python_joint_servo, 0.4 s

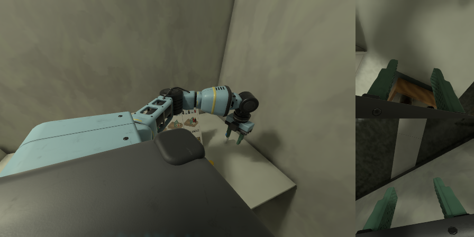R joints 49 108 -38 128 99 -83 51, 270 -475 265, 8 -4 -100, 42 91 -1, 55. L joints 90 50 -83 85 85 -90 -138, 511 332 177, 1 0 -100, 12 -99 0, 50. Torso joints 517. Base. Head 62 35. Camera 52 78 609, 39 72 -57, 88 -47 0
right.servo_j([0.856, 1.881, -0.661, 2.235, 1.732, -1.449, 0.897])
right.gripper.move(0.055)
left.servo_j([1.574, 0.865, -1.451, 1.491, 1.481, -1.577, -2.402])
left.gripper.move(0.050)
torso.move(0.517)
base.move(0.000, 0.000, 0.000)
head.move(1.081, 0.610)

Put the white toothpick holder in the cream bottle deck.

left.servo_j([1.545, 0.829, -1.442, 1.274, 1.409, -1.478, -2.505])
